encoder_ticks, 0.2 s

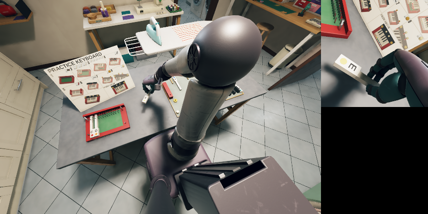R joints 16 10 6 123 54 41 -101, 434 45 115, 0 3 -100, 64 77 2, 9, tips 15 34 124, 24 58 125, 6 58 125, -10 43 56, -22 41 51. Torso joints 578. Base. Head -20 60. Camera 4 130 667, 47 -17 -87, -35 -94 0
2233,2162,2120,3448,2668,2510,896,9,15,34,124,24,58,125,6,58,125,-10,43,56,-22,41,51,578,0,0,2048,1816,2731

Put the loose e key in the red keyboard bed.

2142,2164,2194,3448,2666,2477,937,0,15,41,122,24,55,124,6,54,123,-10,43,56,-21,41,51,578,0,0,2048,1816,2731
